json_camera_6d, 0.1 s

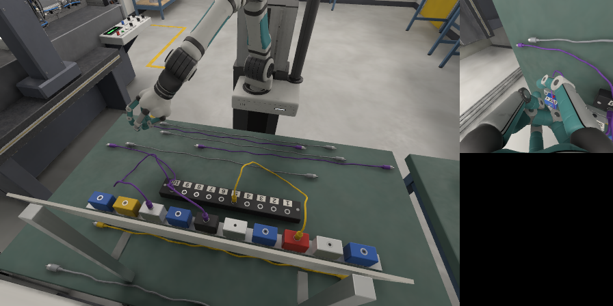R -292 -90 707, -64 59 49, 27 77 -57, 25, tips 0 23 110, 14 -5 146, -16 -18 81, -8 11 147, -23 -8 146. Base. Camera 619, 0 -66 -75
{"arm": {"position": [-0.292, -0.090, 0.707], "rotation": [0.720, 0.234, 0.653, 0.270, 0.773, -0.574], "gripper": 0.025, "thumb": [0.000, 0.023, 0.110], "index": [0.014, -0.005, 0.146], "middle": [-0.016, -0.018, 0.081], "ring": [-0.008, 0.011, 0.147], "little": [-0.023, -0.008, 0.146]}, "base": [0.000, 0.000, 0.000]}

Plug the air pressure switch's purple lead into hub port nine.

{"arm": {"position": [-0.350, -0.080, 0.725], "rotation": [0.631, 0.064, 0.773, 0.333, 0.878, -0.344], "gripper": 0.026, "thumb": [0.000, 0.028, 0.100], "index": [0.014, -0.005, 0.146], "middle": [-0.013, -0.017, 0.093], "ring": [-0.008, 0.011, 0.147], "little": [-0.023, -0.008, 0.146]}, "base": [0.000, 0.000, 0.000]}
